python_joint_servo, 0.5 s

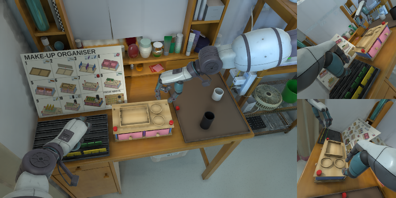R joints 89 24 -104 85 81 -25 13, 698 137 888, -8 21 -97, 59 80 13, 14, tips 21 33 153, 23 82 155, 9 54 93. L joints 20 72 -28 91 128 -26 -79, 647 506 891, 40 -13 -91, -66 65 -38, 20, tips 21 -38 153, 29 -78 155, 5 -78 154. Torso joints 545. Base. Camera 223 442 1605, 55 -26 -79, -39 -92 4
right.servo_j([1.545, 0.419, -1.812, 1.491, 1.408, -0.429, 0.220])
right.gripper.move(0.014)
right.move_thumb(0.021, 0.033, 0.153)
right.move_index(0.023, 0.082, 0.155)
right.move_middle(0.009, 0.054, 0.093)
left.servo_j([0.357, 1.251, -0.481, 1.583, 2.233, -0.450, -1.377])
left.gripper.move(0.020)
left.move_thumb(0.021, -0.038, 0.153)
left.move_index(0.029, -0.078, 0.155)
left.move_middle(0.005, -0.078, 0.154)
torso.move(0.545)
base.move(0.000, 0.000, 0.000)

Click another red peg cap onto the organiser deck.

right.servo_j([1.362, 0.438, -1.529, 1.250, 1.969, -0.785, -0.730])
right.gripper.move(0.015)
left.servo_j([0.357, 1.251, -0.480, 1.581, 2.234, -0.452, -1.379])
left.move_thumb(0.021, -0.037, 0.153)
left.move_index(0.029, -0.079, 0.155)
